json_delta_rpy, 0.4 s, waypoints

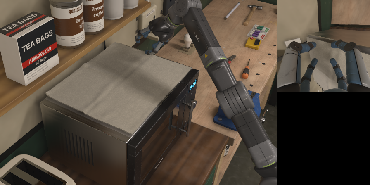R 336 -586 350, 43 -44 -78, 12 89 -44, 61, tips 0 -39 147, 38 0 147, 0 39 147, -39 0 147. Camera 702 626 1093, -21 -76 -62, -97 25 3

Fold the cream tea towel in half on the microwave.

{"arm": {"position": {"x": -0.2, "y": -0.6, "z": -19.9}, "rotation": {"roll": 2.5, "pitch": 3.0, "yaw": 0.0}, "grip": 0.40, "thumb": {"thumb_x": 0.0, "thumb_y": 0.3, "thumb_z": 0.0}, "index": {"index_x": 0.1, "index_y": 0.0, "index_z": -0.1}, "middle": {"middle_x": 0.0, "middle_y": -0.3, "middle_z": -0.1}, "ring": {"ring_x": 0.4, "ring_y": 0.0, "ring_z": -0.1}}}
